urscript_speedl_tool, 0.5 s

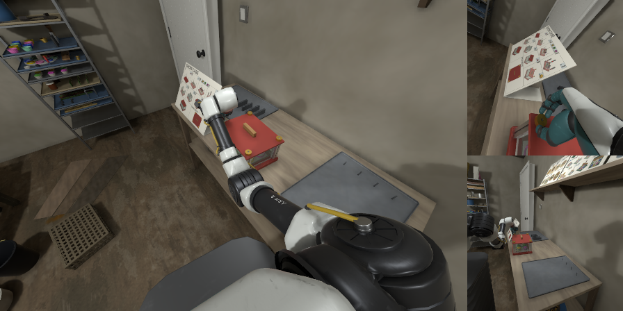R -51 470 632, -1 99 11, -12 -11 99, 21, tips 15 28 124, 24 64 125, 6 64 124, -10 42 59, -21 40 54. Base. Camera 638, 1 76 65, 100 -1 0

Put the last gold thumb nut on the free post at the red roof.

speedl(in_tool([0.000, 0.001, -0.003, -0.01, 0.00, 0.00]), a=5)
rq_move(167)
set_thumb([-0.002, -0.026, 0.003])
set_index([0.002, 0.018, 0.001])
set_middle([0.000, 0.015, 0.001])
set_ring([0.000, -0.002, 0.001])
set_little([-0.001, 0.001, 0.000])
set_base([0.000, 0.000, 0.000])
